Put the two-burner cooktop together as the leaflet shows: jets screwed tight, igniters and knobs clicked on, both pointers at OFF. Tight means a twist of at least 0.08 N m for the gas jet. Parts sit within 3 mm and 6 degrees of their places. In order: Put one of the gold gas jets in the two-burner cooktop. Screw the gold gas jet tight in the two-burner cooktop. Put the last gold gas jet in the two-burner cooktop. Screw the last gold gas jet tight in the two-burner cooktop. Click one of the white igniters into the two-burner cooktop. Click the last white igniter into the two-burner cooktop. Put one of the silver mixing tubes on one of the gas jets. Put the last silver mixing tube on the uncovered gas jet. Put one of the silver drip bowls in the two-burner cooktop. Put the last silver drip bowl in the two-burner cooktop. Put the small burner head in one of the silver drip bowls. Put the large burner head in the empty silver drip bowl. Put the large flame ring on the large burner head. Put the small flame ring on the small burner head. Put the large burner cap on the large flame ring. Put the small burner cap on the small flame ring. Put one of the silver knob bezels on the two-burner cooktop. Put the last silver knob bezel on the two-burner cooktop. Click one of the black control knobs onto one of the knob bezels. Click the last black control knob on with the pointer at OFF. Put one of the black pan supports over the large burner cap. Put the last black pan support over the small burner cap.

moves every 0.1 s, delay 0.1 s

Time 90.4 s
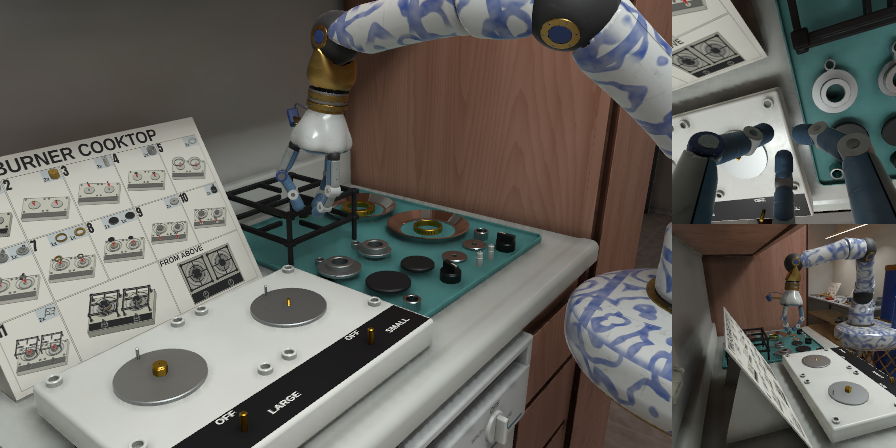C521 R489582482480598499598520504024t500479646i517510646m482510646e562507430

R503502553500503511500
R504500554500503511500
R504501554500503511500
R502501553500503511500
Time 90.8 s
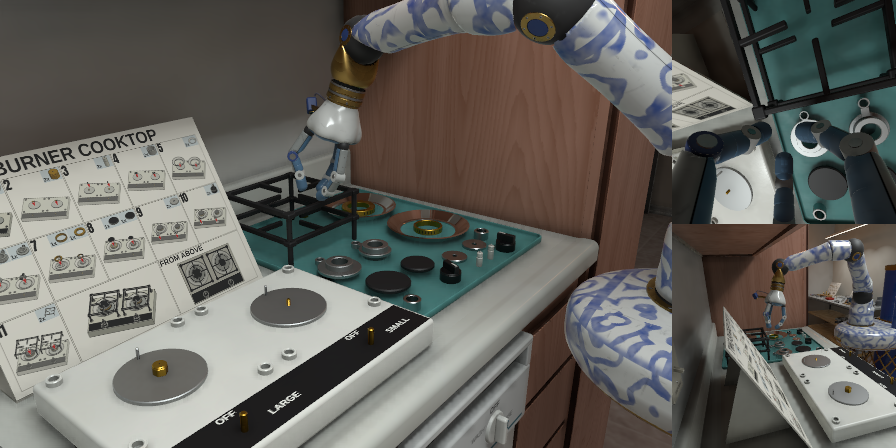C521 R489582505465594500594535500026t500478646i518510647m482511646e562507444

R501501553500503510500
R502501554500502510500e499513538
R503501554499502510500e500516539
R503502554499502510500
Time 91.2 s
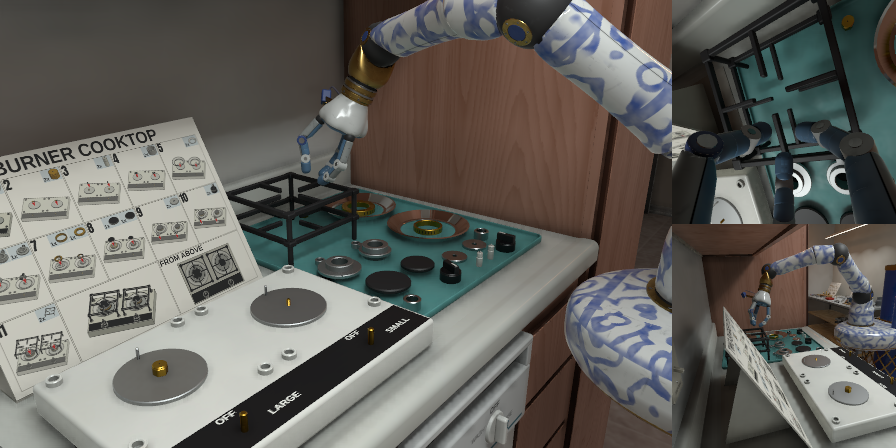C521 R490583529452588501588548496027t500478646i518510647m482511647e561512461

R503502554499502509500
R502503554500502508500
R500509550500502507500
R499515545500502506500
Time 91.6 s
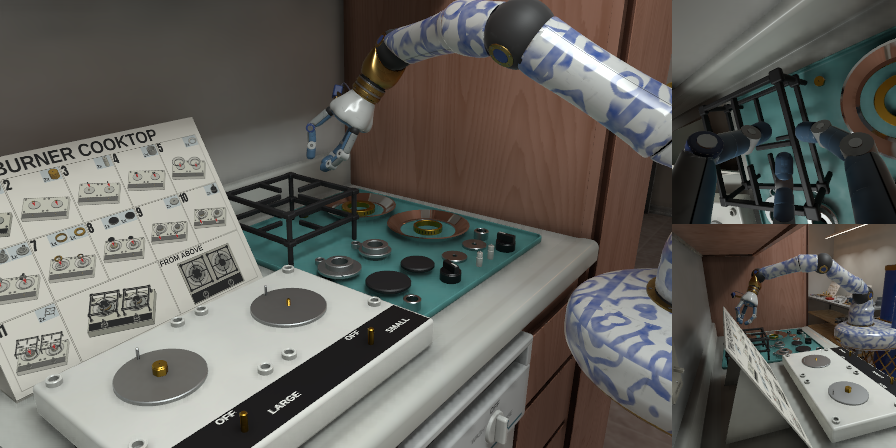C521 R490584552443582502582557493027t500478646i518510647m482511647e564523481

R495522529500501504500
R491528512
R489528501
R490527498500500501500
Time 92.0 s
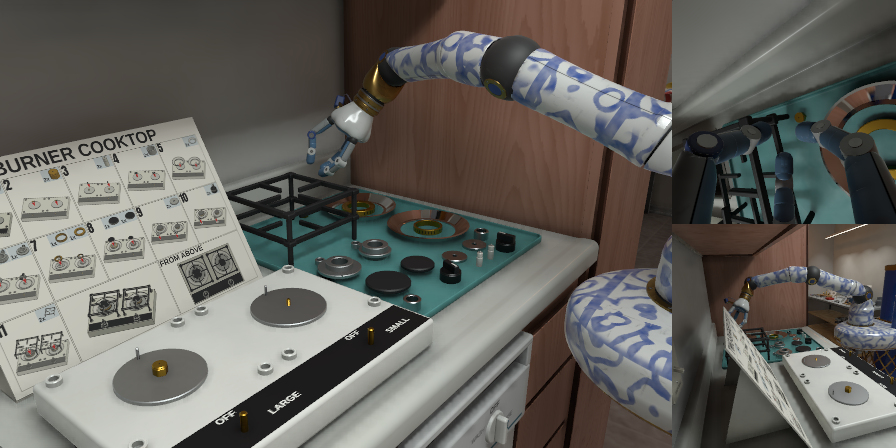C521 R487594562439580502579560492027t500478646i518510647m482511646e565535490

R491527498
R491527499
R492523498
R494517498
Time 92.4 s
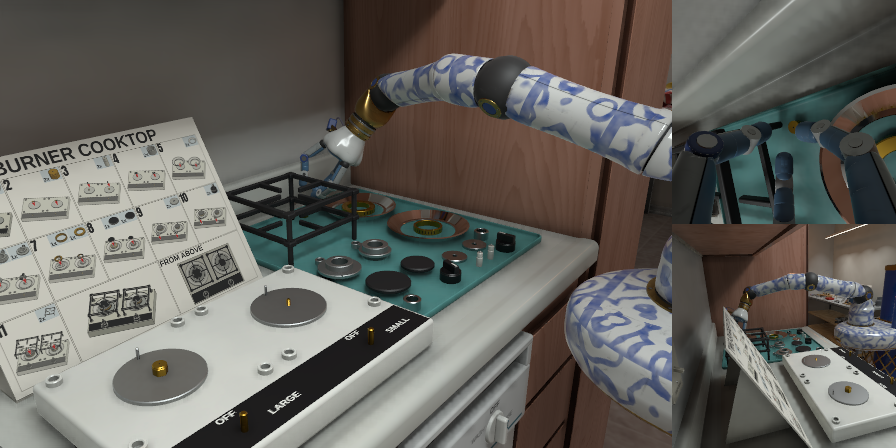C521 R484606562439579502579561492027t500478646i518510647m482511646e563542492

R496509499
hold
hold
hold
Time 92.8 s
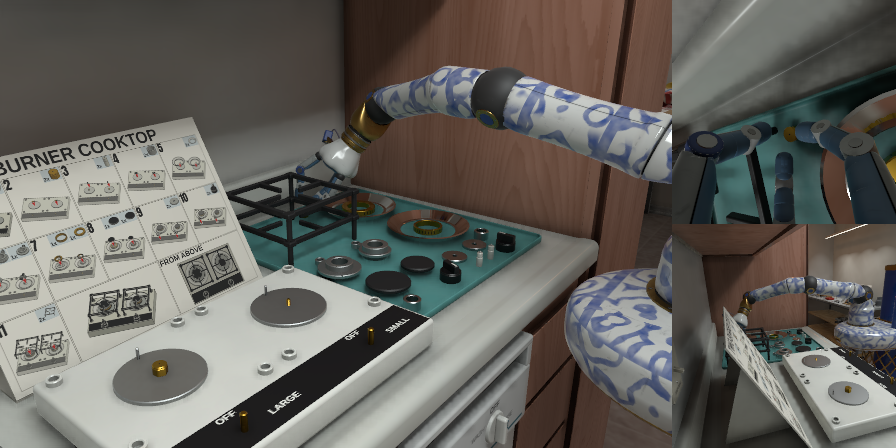C521 R482609562439579502579561492027t500478646i518510647m482511646e563543492

R498504499500500499500
R496507499500500498500
R494508499
R494507500
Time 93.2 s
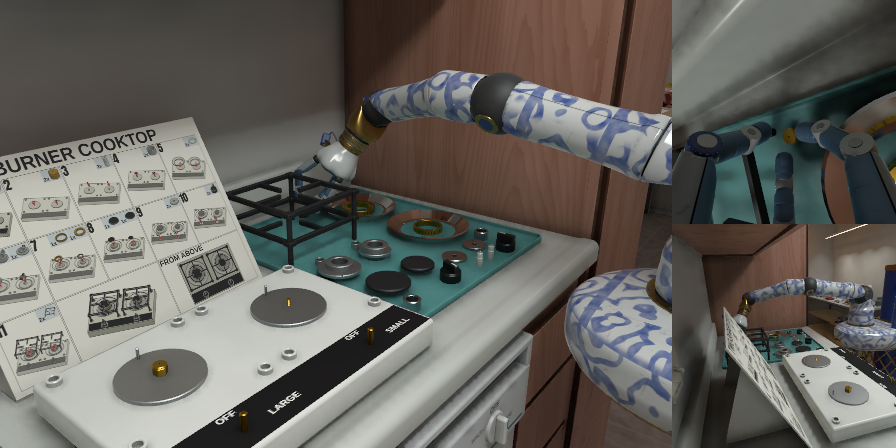C521 R481612561440580502580560492027t500478646i518510647m482511646e563547493

R495507500
R496505500
R497503500
hold
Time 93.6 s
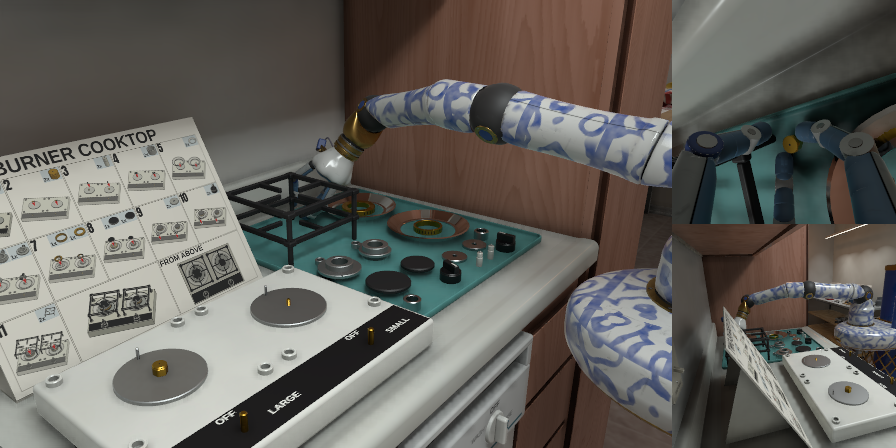C521 R479614561440580502580560492026t500479646i518510647m482511646e563550494

hold
R500500500
hold
R500501500
R499501500t500502501i497498500m502499500
R499501500t500504500i495498500m504497500
R500501500t500505500i495498500
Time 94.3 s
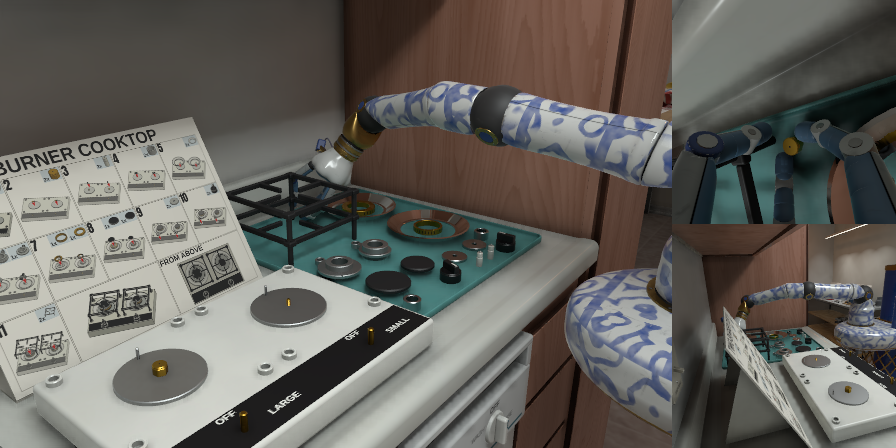C521 R478614561440580502580560492024t500480647i517509647m482510647e563551494

Rt500505500i496498500m504498500
Rt500501500i498499499m502499499
Rt500502498i494497497m506497497
Rt500502498
